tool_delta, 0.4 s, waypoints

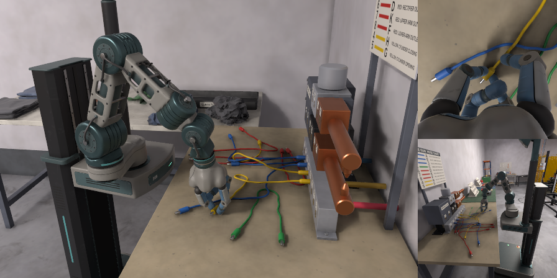R 3 579 897, 15 97 17, 76 0 -65, 10, tips 0 -10 158, 49 0 157, 0 18 161, 23 0 98. Base. Camera 601, -1 38 93, 100 2 0

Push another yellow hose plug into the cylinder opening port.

R500503502502500492490t500508496i500500500m500496499r500500501 B500500500
